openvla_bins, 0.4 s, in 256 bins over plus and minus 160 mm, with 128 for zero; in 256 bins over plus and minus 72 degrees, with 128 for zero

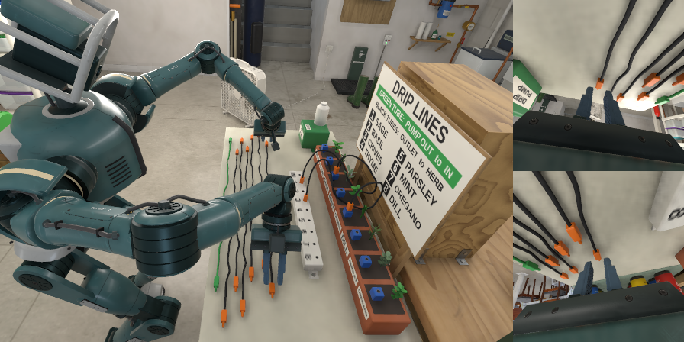R 38 246 645, -5 100 8, 100 5 3, 21. L 42 -127 1097, -4 26 96, -100 -4 -3, 21. Base. Camera 1435, 6 -77 -64

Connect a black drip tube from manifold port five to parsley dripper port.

127 140 137 128 128 128 48 128 140 137 128 128 128 48 128 128 128
